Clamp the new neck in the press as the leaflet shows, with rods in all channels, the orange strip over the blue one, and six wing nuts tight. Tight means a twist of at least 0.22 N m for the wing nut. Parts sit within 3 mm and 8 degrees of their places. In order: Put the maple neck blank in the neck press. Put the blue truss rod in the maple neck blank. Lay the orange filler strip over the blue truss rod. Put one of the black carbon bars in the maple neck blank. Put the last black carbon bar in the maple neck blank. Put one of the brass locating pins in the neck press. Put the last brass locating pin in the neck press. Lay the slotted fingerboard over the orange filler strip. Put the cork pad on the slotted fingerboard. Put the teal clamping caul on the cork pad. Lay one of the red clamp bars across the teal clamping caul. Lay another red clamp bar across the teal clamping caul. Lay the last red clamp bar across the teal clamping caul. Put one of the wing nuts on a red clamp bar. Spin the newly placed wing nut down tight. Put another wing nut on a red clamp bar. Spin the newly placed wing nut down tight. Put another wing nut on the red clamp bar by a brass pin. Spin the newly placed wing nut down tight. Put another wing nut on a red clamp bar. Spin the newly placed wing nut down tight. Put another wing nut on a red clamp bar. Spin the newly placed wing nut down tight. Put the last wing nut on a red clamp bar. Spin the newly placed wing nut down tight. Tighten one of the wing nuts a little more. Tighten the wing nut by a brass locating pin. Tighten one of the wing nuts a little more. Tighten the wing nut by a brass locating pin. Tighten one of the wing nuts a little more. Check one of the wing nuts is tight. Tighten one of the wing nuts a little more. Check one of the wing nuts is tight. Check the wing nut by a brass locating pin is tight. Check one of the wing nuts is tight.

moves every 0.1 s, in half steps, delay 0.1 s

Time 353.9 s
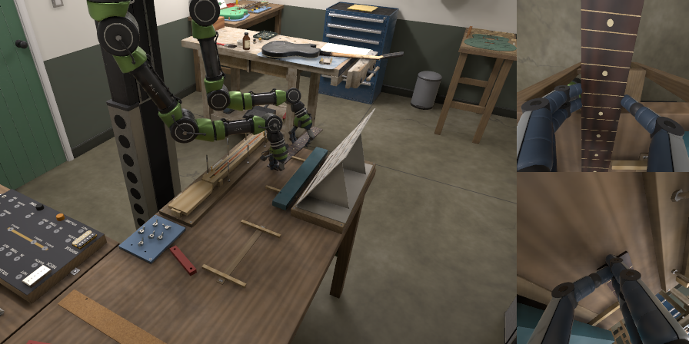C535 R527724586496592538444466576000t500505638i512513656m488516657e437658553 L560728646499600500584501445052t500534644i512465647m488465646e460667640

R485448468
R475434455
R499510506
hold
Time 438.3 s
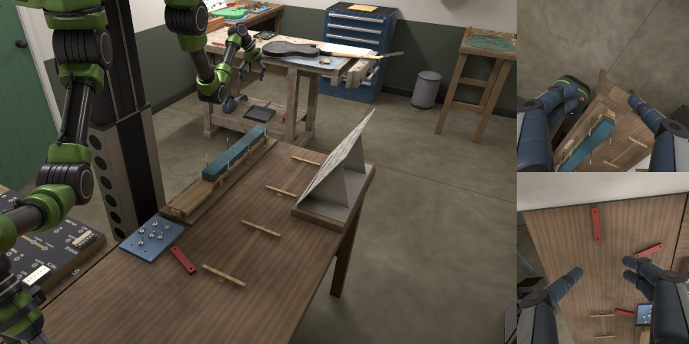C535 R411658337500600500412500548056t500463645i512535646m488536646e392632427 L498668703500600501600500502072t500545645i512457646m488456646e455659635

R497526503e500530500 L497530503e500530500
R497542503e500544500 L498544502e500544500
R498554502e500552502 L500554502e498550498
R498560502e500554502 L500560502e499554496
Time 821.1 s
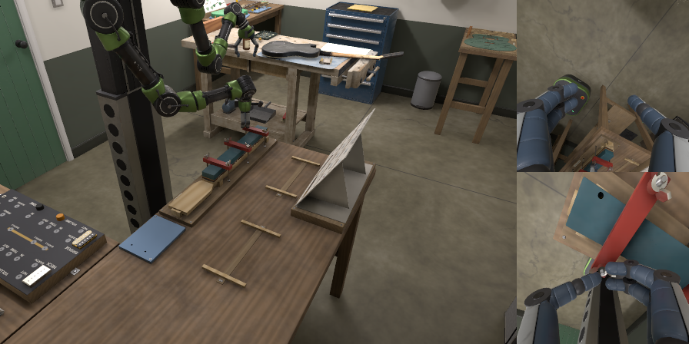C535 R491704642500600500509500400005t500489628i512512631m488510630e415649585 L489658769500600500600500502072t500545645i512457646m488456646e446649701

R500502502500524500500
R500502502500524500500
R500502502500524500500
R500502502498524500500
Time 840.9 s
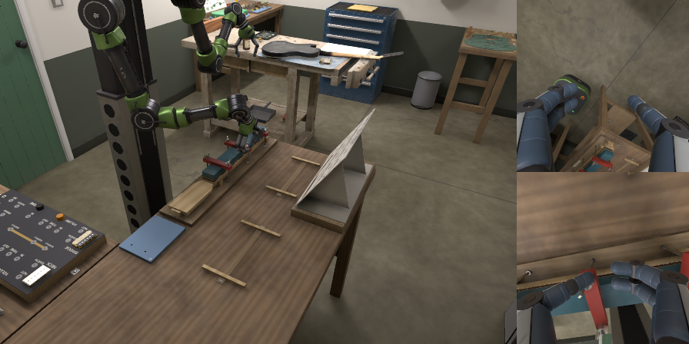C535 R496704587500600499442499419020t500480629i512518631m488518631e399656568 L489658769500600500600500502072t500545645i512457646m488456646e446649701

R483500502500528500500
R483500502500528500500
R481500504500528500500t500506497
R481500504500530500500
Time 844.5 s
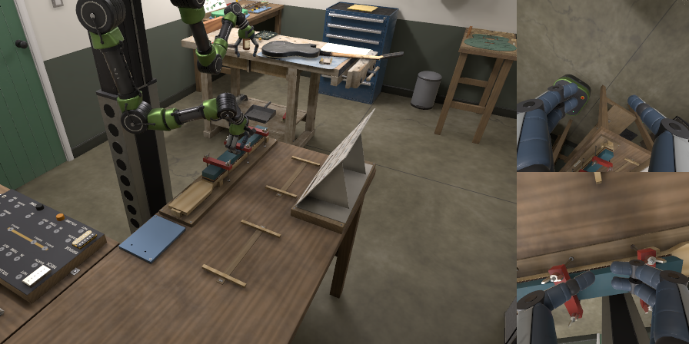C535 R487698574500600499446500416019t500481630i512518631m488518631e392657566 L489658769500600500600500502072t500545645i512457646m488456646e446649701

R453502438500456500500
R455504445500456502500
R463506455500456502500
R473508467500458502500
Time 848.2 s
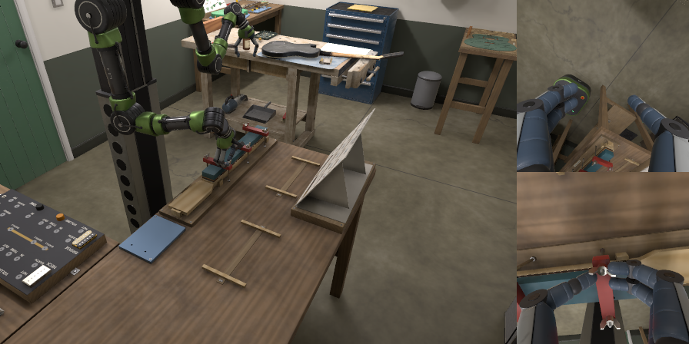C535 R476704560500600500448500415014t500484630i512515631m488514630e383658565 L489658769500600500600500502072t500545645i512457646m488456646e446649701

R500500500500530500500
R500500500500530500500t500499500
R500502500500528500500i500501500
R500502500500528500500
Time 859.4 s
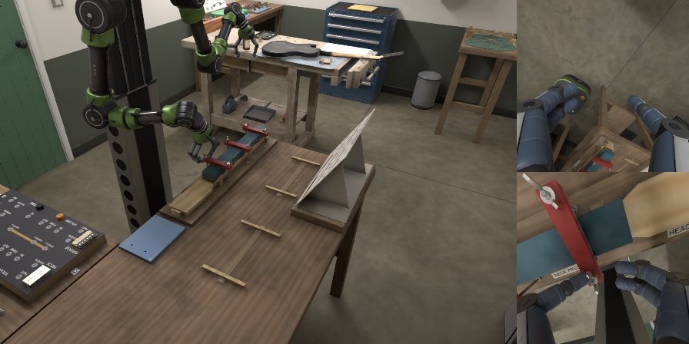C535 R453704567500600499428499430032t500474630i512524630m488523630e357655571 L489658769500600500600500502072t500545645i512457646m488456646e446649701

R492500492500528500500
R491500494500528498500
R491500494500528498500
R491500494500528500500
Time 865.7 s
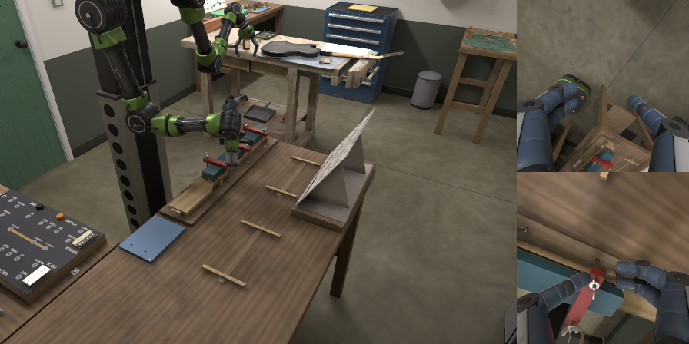C535 R481704556500600499504499400031t500476629i512524630m488523630e399656561 L489658769500600500600500502072t500545645i512457646m488456646e446649701

hold
R497498497
R495498493
R494498488500504500500
R495500487500510500500
R493500486500516500500
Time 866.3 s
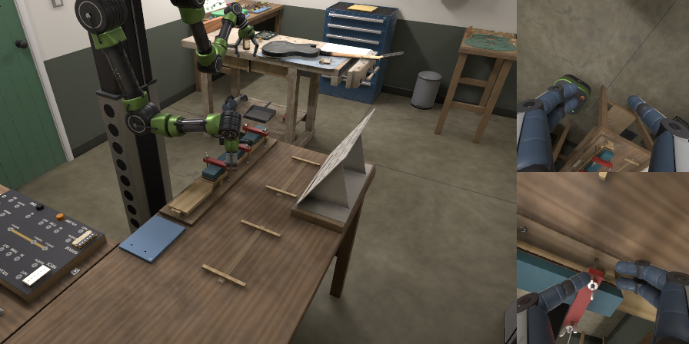C535 R481704555500600499504499400031t500476629i512524630m488523630e399656561 L489658769500600500600500502072t500545645i512457646m488456646e446649701

R492500488500522498500
R491500488500526498500
R490500490500530500500t500503499
R490500490500530500500t500505499
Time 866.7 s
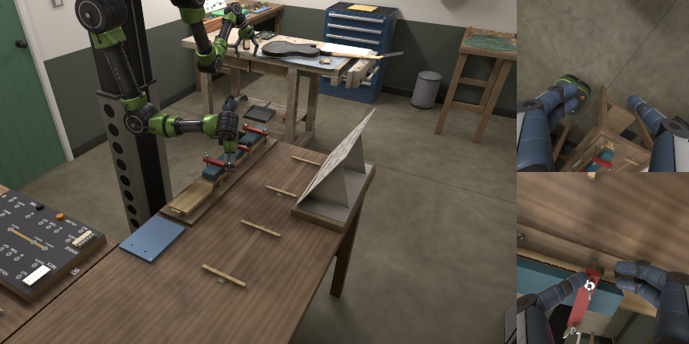C535 R481704554501600499493500400034t500472630i512524630m488523630e397656561 L489658769500600500600500502072t500545645i512457646m488456646e446649701

R490500490500532500500
R490500490500532500500t500507498
R488500489500532500500t500508497
R488500489500532500500t500510497
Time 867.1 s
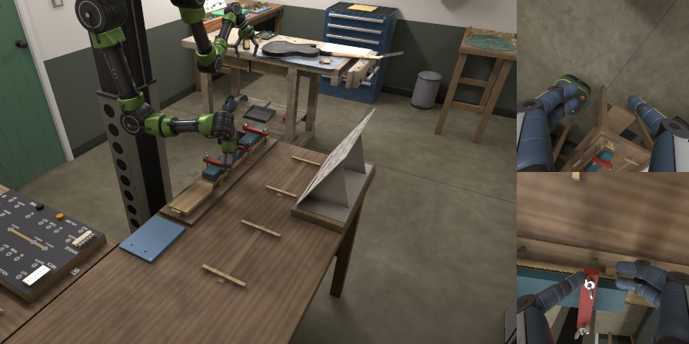C535 R480704553500600499476500403036t500470631i512524630m488523630e393657562 L489658769500600500600500502072t500545645i512457646m488456646e446649701

R488500489500532500500t500511496
R488500489500532500500t500512496
R486500489500532500500t500513495
R486500489500532500500t500514495
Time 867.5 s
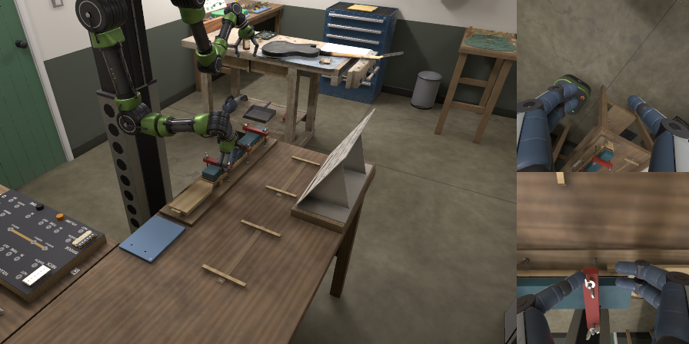C535 R479704553500600499459499409037t500470631i512524630m488523630e389657563 L489658769500600500600500502072t500545645i512457646m488456646e446649701

R484500490500532500500t500515495
R484500490500532500500t500516494
R483500492500530500500t500517494
R483500492500530498500t500517493
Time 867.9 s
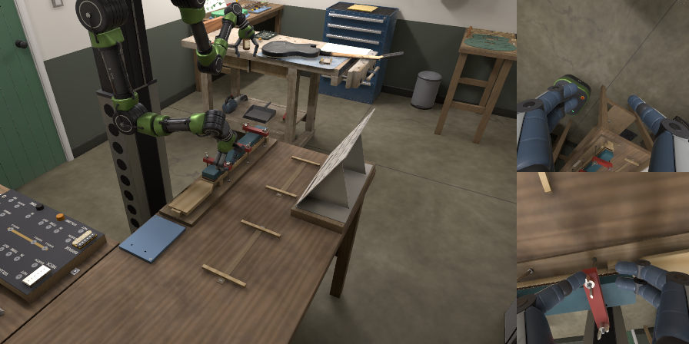C535 R477704553500600499443499418036t500471631i512524630m488523630e386658564 L489658769500600500600500502072t500545645i512457646m488456646e446649700

R481500492500532498500t500517493
R481500492500532500500t500517492
R479500493500532500500t500518492
R479500495500530500500
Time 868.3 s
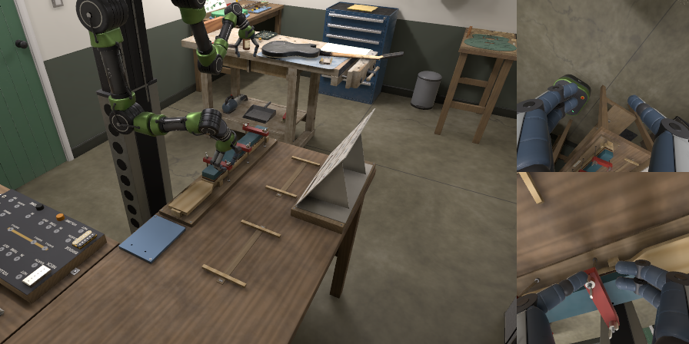C535 R476704553500600499429499429034t500472631i512524630m488523630e382658566 L489658769500600500600500502072t500545645i512457646m488456646e446649700

R478500497500532500500t500518491
R478502497500532500500t500518491
R476502497500532498500t500519490
R478500499500530498500
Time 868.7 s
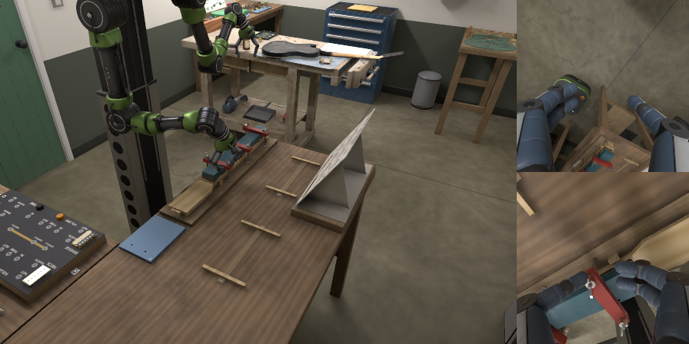C535 R475704553499600499418499443032t500474630i512524630m488523630e378658567 L490658769500600500600500502072t500545645i512457646m488456646e446649700

R475500501500530498500
R475500502500530500500
R475500502500530500500t500518490
R474500504500530500500
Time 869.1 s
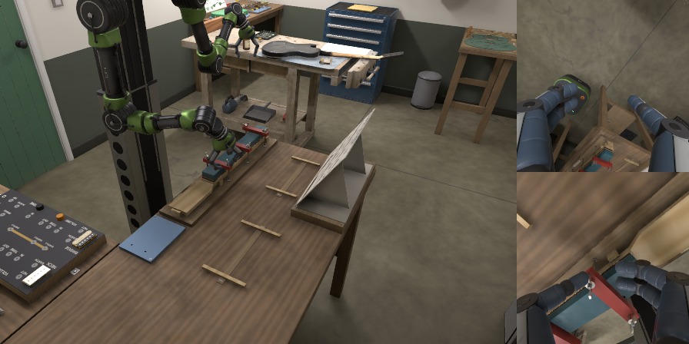C535 R474704554500600499409499459032t500474630i512524630m488523630e374658568 L490658769500600500600500502072t500545645i512457646m488456646e446649700

R474500504502530500500
R474502506502530500500t500519490
R474502506500530498500
R473502508500530498500
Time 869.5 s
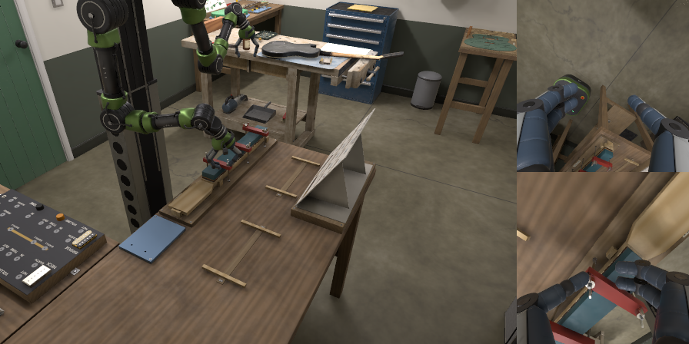C535 R473704554499600499403499475032t500474630i512524630m488523630e372658568 L490658769500600500600500502072t500545645i512457646m488456646e446649701

R474500506500524500500
Rt500519489
R494498499500494500500
R494498499500490498500
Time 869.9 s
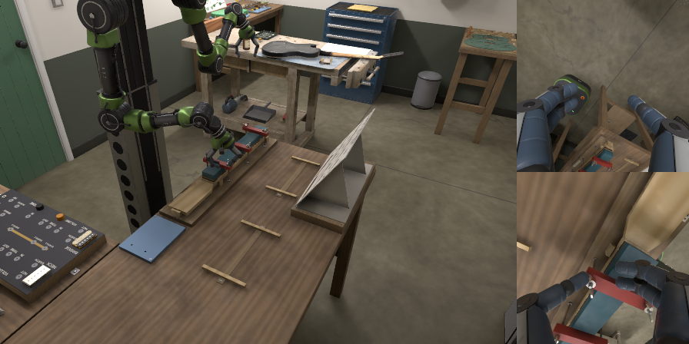C535 R473704555499600499401499490032t500474630i512524630m488523630e370658568 L490658769500600500600500502072t500545645i512457646m488456646e445649701

hold
hold
hold
Rt500516491
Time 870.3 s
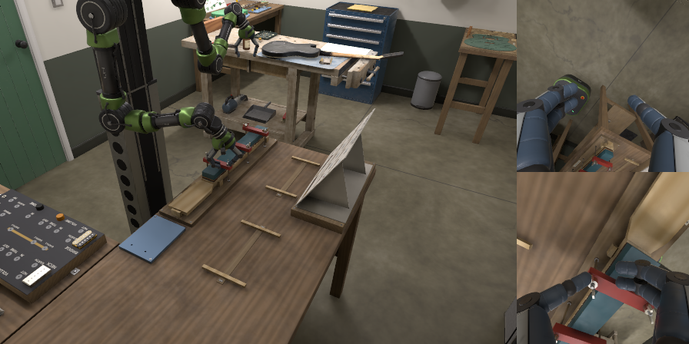C535 R474704555500600499401499486029t500477629i512524630m488523630e371658568 L489658769500600500600500502072t500545645i512457646m488456646e445649701

R490496500500498498500t500515491
R496496499500494498500
R502492498500490498500
R502482498500486498500t500512492
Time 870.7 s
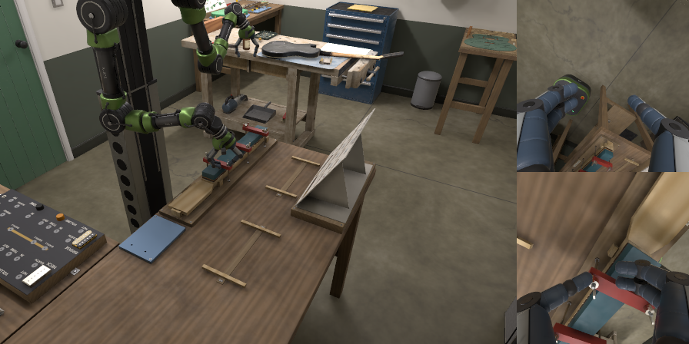C535 R474704555500600499401500485028t500479628i512524630m488523630e372658568 L489658769500600500600500502072t500545645i512457646m488456646e446649701

R500474498500482498500t500510493
R498472498500480500500t500506496
R498472498500474500500t500499501
R502478498500466500500t500489507
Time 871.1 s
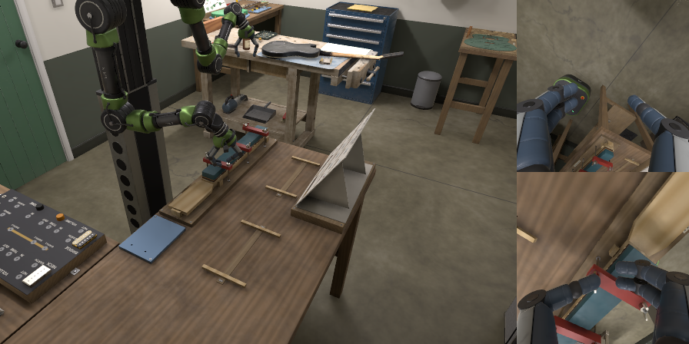C535 R475701555500600499403500476017t500489622i512524630m488523630e374658567 L489658769500600500600500502072t500545645i512457646m488456646e446649701

R497484503500460500500t500487507
R492490508500456500500t500489505
R483492512500454500500
R476494517502452500500
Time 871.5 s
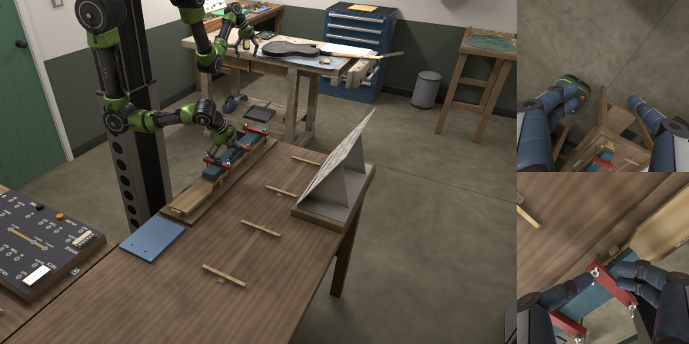C535 R475698555500600499410500456029t500478628i512524630m488523630e376658567 L489658769500600500600500502072t500545645i512457646m488456646e446649701

R467496519502452500500
R462498522502452500500
R460498524500452500500
R457498525500452500500
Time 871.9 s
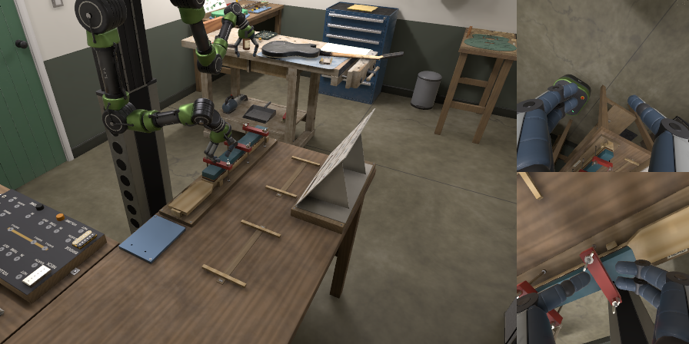C535 R471697558500600499426500433031t500475629i512524630m488523630e375658567 L489658769500600500600500502072t500545645i512457646m488456646e446649701

R453498526500452500500
R447500525502454500500
R448500523502454500500
R448502519502454500500
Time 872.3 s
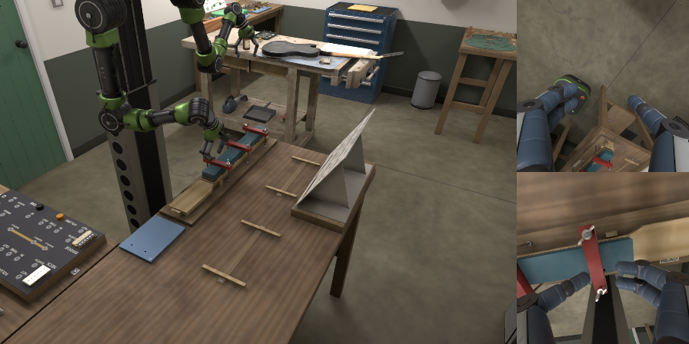C535 R463697563501600499447500415031t500475629i512524630m488523630e371658568 L489658769500600500600500502072t500545645i512457646m488456646e446649701

R453502518500452500500
R458502515500452500500
R462504512500452502500
R468504507502454502500
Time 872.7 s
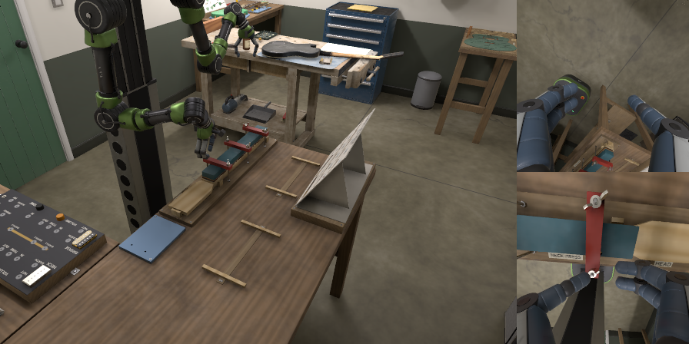C535 R455697566502600499472500404031t500475629i512524630m488523630e367657569 L489658769500600500600500502072t500545645i512457646m488456646e446649701

R474504504502454502500
R482506500502454500500
R488506497500458500500
R494504499500472500500
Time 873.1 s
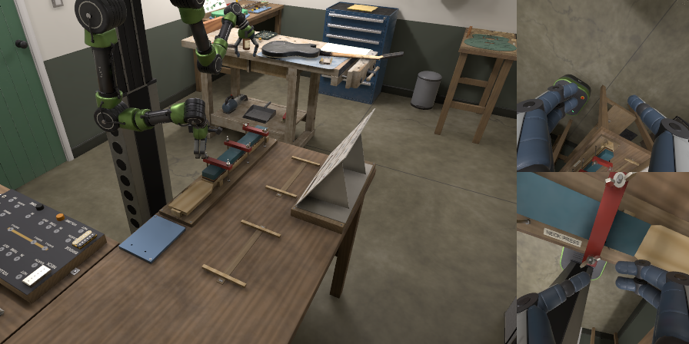C535 R451698567501600500499500400031t500475629i512524630m488523630e368657569 L489658769500600500600500502072t500545645i512457646m488456646e446649701

hold
hold
hold
hold
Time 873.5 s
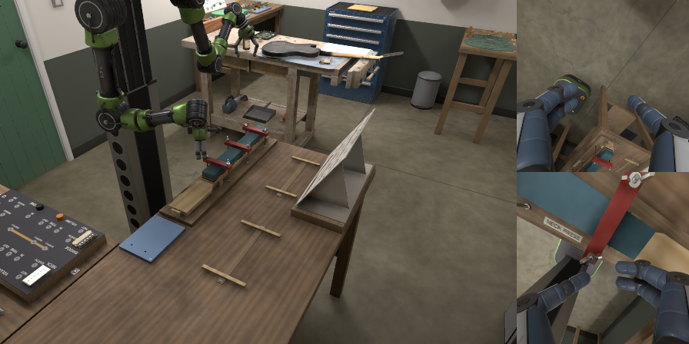C535 R450699567501600500512500401031t500475629i512524630m488523630e369658569 L489658769500600500600500502072t500545645i512457646m488456646e446649701

R498504498
R500508498
R502512498
R502512500
R502512500
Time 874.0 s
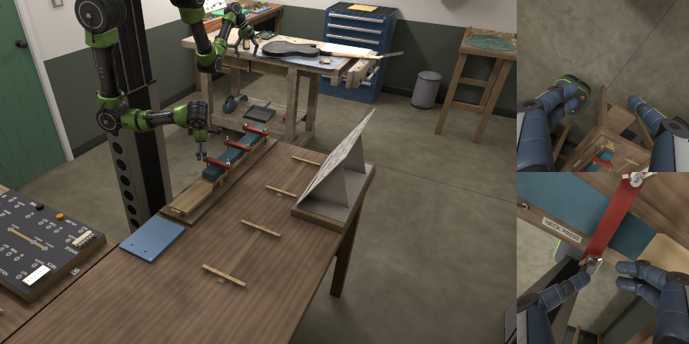C535 R451700567501600500511500401031t500475629i512524630m488523630e369658569 L489658769500600500600500502072t500545645i512457646m488456646e446649701

R500512500
R500514500
R498512500
R498510500
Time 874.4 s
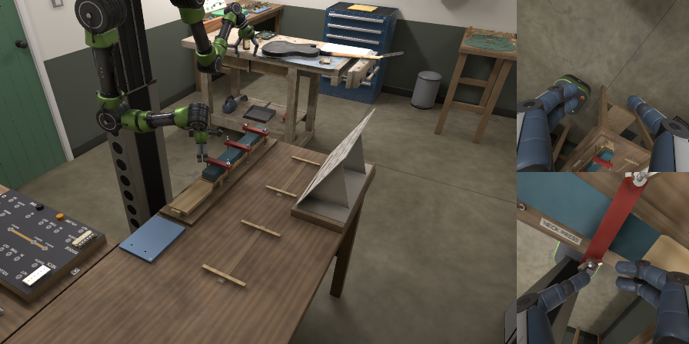C535 R451702567501600500511500401031t500475629i512524630m488523630e369658569 L489658769500600500600500502072t500545645i512457646m488456646e446649701

R498506500
hold
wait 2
R500500498
R504500501500502500500
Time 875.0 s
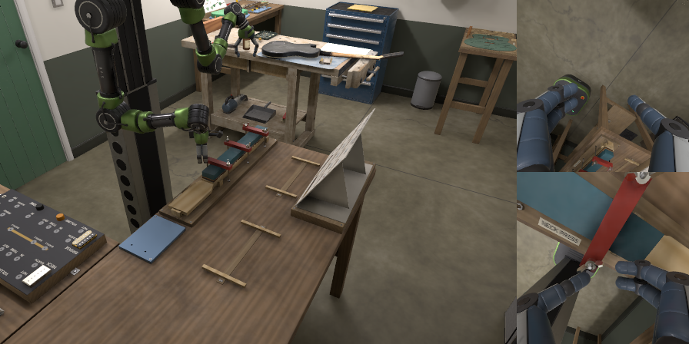C535 R451703568501600500511500401031t500475629i512524630m488523630e369658569 L489658769500600500600500502072t500545645i512457646m488456646e446649701

R508500502500504500500
R510500502500510500500
R510498502500518500500t500500501
R510498502500524498500
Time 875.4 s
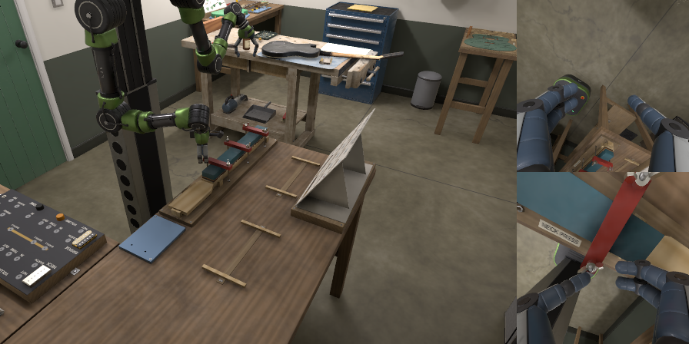C535 R452704568500600500510500400031t500476629i512524630m488523630e370658569 L489658769500600500600500502072t500545645i512457646m488456646e446649701

R508500502500530498500t500499501
R508500502500532500500
R508500500500532500500
R506500501500532500500
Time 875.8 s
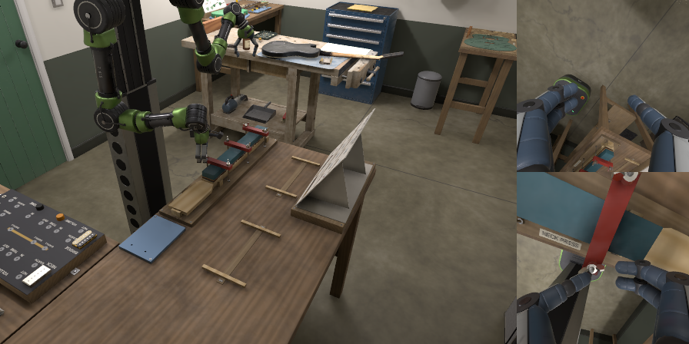C535 R452704568501600500495500400030t500476629i512524630m488523630e367657569 L488658769500600500600500502072t500545645i512457646m488456646e446649701

R506498501500532500500
R506498501500532498500t500498501
R506498499500532498500
R506498499500532500500
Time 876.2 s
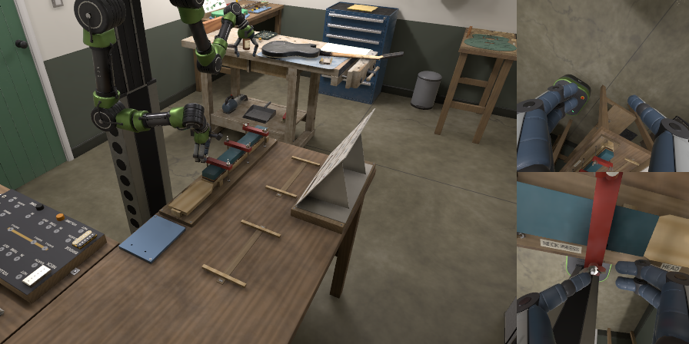C535 R452704569500600500478500402030t500476629i512524630m488523630e364657570 L489658769500600500600500502072t500545645i512457646m488456646e446649701

R504498499500532500500
R504498499498532500500
R504500499500532500500
R505500497500532500500
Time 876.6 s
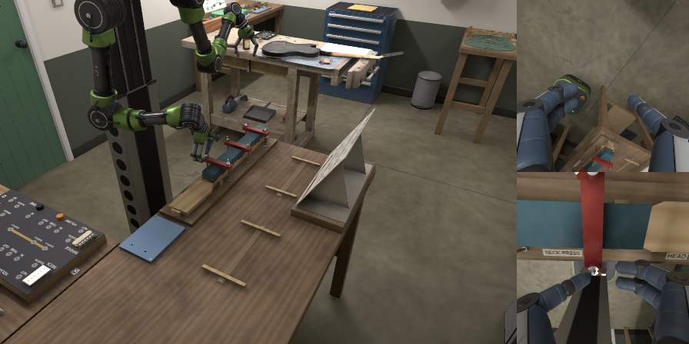C535 R452703569500600500462500408031t500476630i512524630m488523630e361656570 L489658769500600500600500502072t500545645i512457646m488456646e446649701

R505500497500532498500
R505498497500534498500t500498500
R505498497500532500500
R505498497500522500500t500498500
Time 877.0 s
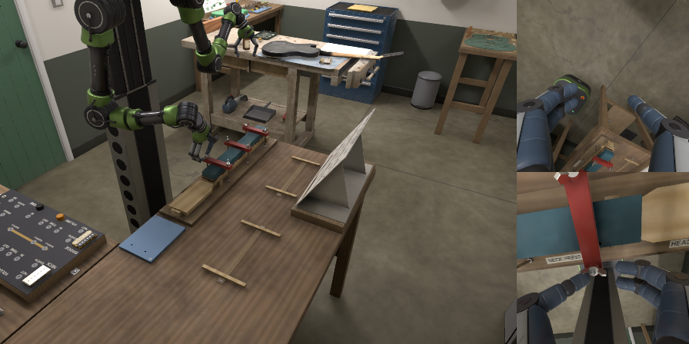C535 R452704570501600500446500416031t500476630i512524630m488523630e358656571 L489658769500600500600500502072t500545645i512457646m488456646e446649701

hold
hold
hold
hold
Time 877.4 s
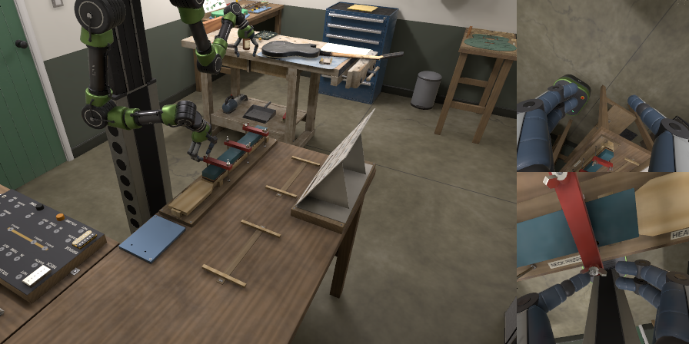C535 R451704570500600500439500421031t500475629i512524630m488523630e356655571 L489658769500600500600500502072t500545645i512457646m488456646e446649701

R505498495500508500500t500498501
R505498495500516500500
R505498495500524500500
R505498495500528498500
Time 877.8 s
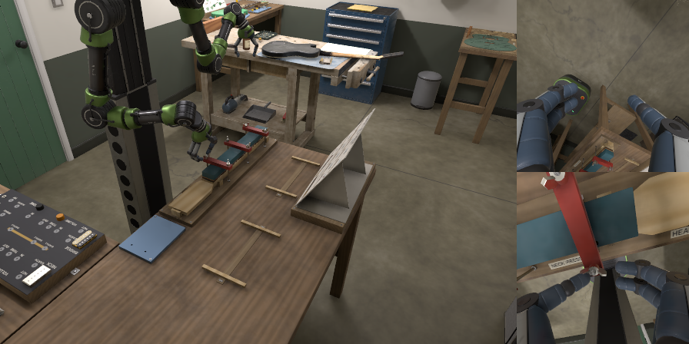C535 R451704570500600500437500423031t500475630i512524630m488523630e356655570 L489658769500600500600500502072t500545645i512457646m488456646e446649701

R505500495500530498500
R508500494498530500500
R506500493500530500500
R506498491500528500500
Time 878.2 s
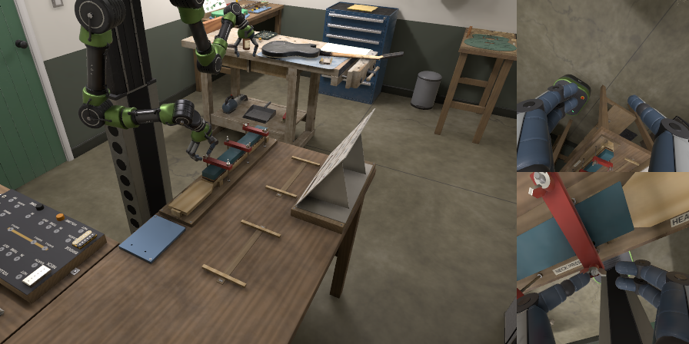C535 R451704571500600500426500433032t500475630i512524630m488523630e353654570 L489658769500600500600500502072t500545645i512457646m488456646e446649701

R508500492500530498500t500499500
R509500490500530498500
R509500490498530500500
R509500488500532500500
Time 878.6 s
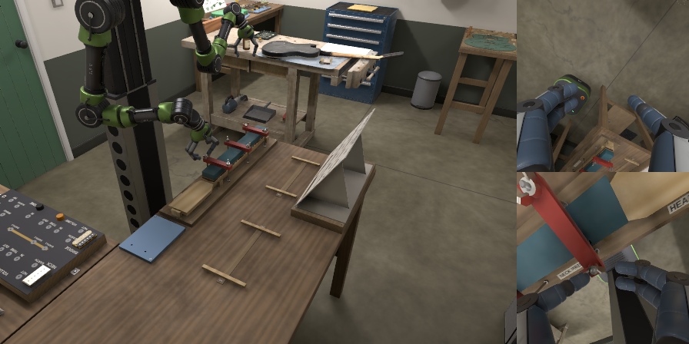C535 R451704571500600500416500445032t500475629i512524630m488523630e351654569 L488658769500600500600500502072t500545645i512457646m488456646e446649701

R509498486500532500500
R509498486500532498500
R512498484500532500500
R512498482500532500500
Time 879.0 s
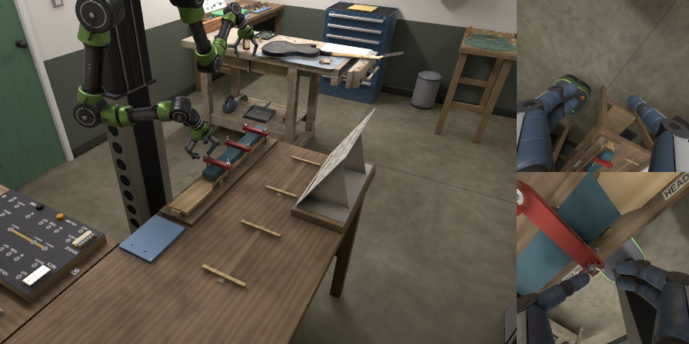C535 R450704572500600499409500458032t500475629i512524630m488523630e349653568 L488658770500600500600500502072t500545645i512457646m488456646e446649701

R502502492500498500500t500500501
hold
hold
hold
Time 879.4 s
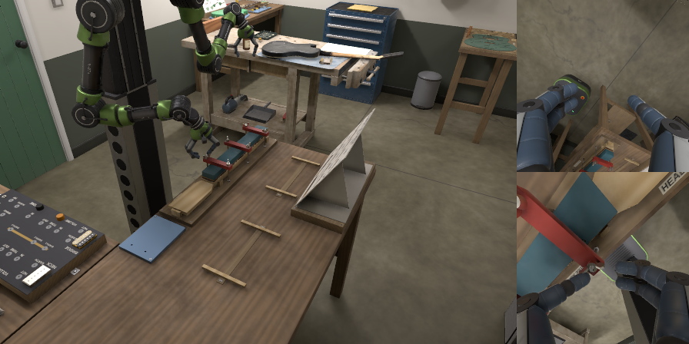C535 R450704573500600499408500461031t500475630i512524630m488523630e348653567 L489658769500600500600500502072t500545645i512457646m488456646e446649700

hold
hold
Rt500500499
Rt500502499i500499500m500499500
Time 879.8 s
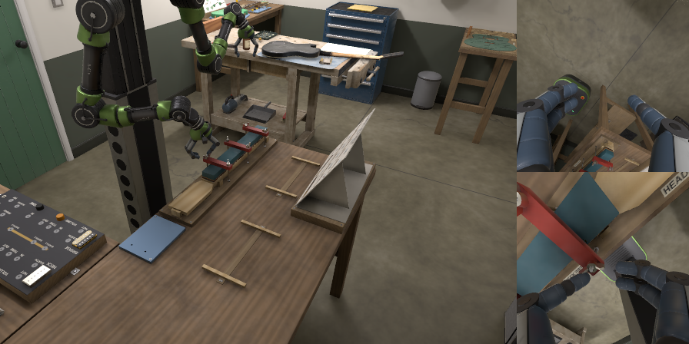C535 R450704573500600499409500460031t500475630i512524630m488523630e348653567 L489658769500600500600500502072t500545645i512457646m488456646e446649700

R501502494502500500500t500505500i500495500m500495500
R498500498502496500500
R496494499502490500500t500505500i500495500
R496486499500486500500t500504498i500498499m500498499
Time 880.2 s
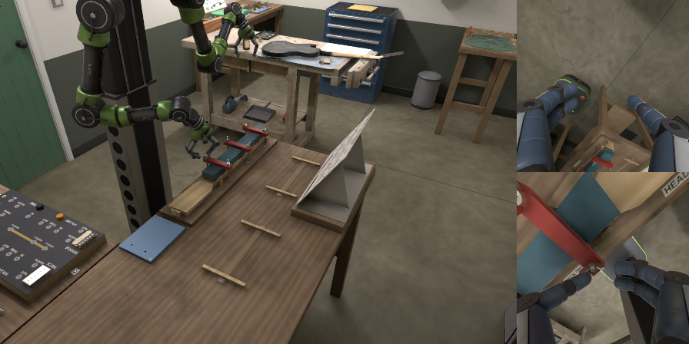C535 R450704573500600499409500459026t500478630i512521630m488520630e348653567 L489658769500600500600500502072t500545645i512457646m488456646e446649701

R497478497500484500500t500509495i500494497m500493497
R497474497500480500500t500501500i500499500m500499500
R498478498500472500500i500500501
R500484500500464500500t500496503
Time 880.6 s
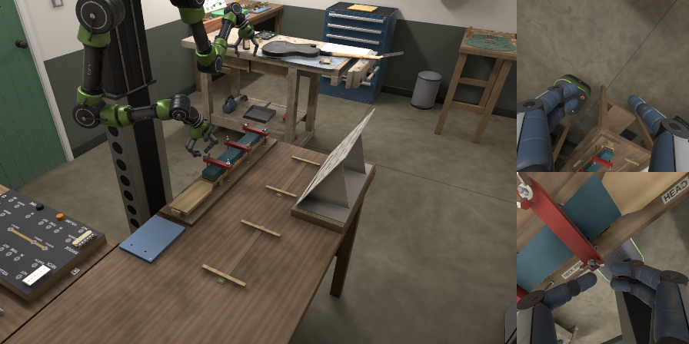C535 R450701572500600499413500451014t500485627i512516629m488515629e349653568 L489658769500600500600500502072t500545645i512457646m488456646e446649701

R505490503500458500500
R510492509502456500500
R516494518502454500500
R521494525500454500500
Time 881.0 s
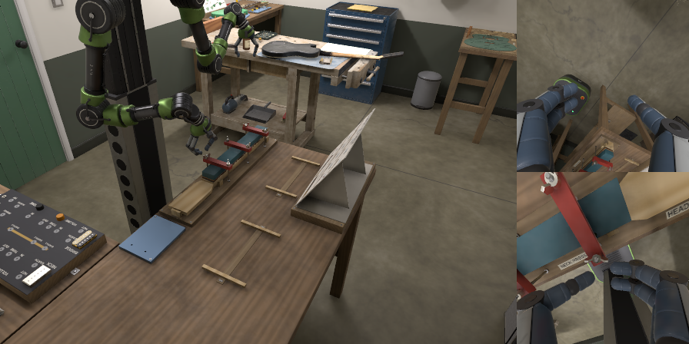C535 R451699573501600499426500433019t500481630i512518630m488517630e352654569 L489658769500600500600500502072t500545645i512457646m488456646e446649701

R525496534500454502500
R526498539500454502500
R531498544502454500500
R532498546502454500500
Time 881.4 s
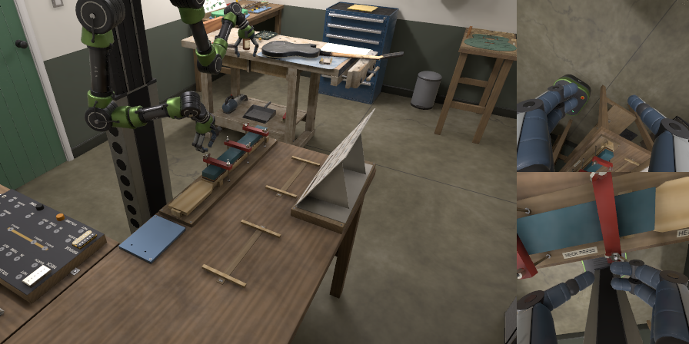C535 R455698579500600499447499415020t500481630i512518630m488517630e360656567 L489658769500600500600500502072t500545645i512457646m488456646e446649701

R535498551502454500500
R535498551500452500500
R535500553500454500500
R533502553502454500500
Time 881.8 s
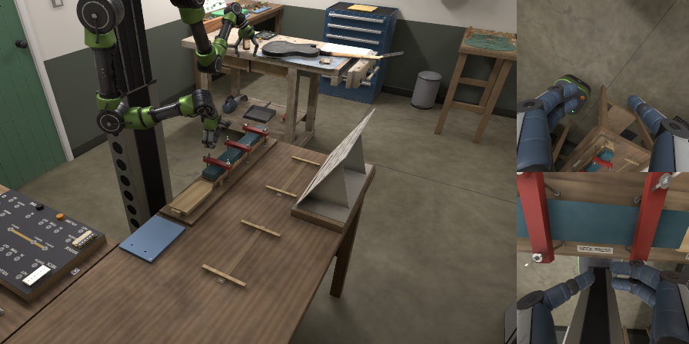C535 R461698587500600499471499404020t500481630i512518630m488517630e371658566 L489658769500600500600500502072t500545645i512457646m488456646e446649701

R533502555502454500500
R531500552502454500500
R530500548500454500500
R527500545502454500500
